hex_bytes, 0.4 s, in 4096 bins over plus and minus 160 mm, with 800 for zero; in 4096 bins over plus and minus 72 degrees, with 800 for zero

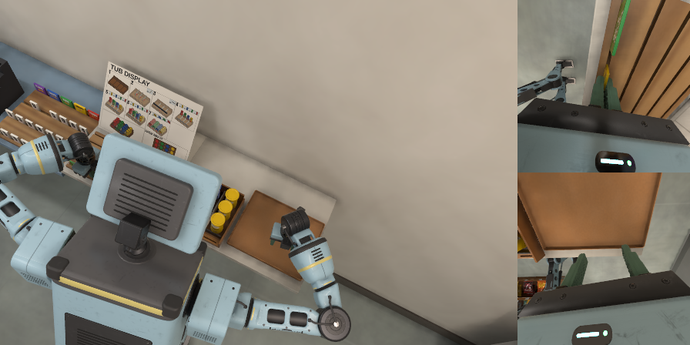R 281 1340 466, 1 100 0, 97 -1 -24, 63. L -445 1453 756, 0 100 0, 43 0 90, 3. Base. Camera 2335, 13 86 49, 99 -14 0

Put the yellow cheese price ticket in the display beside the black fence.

8008008008008008006D67C3808564800800800FFC800800800
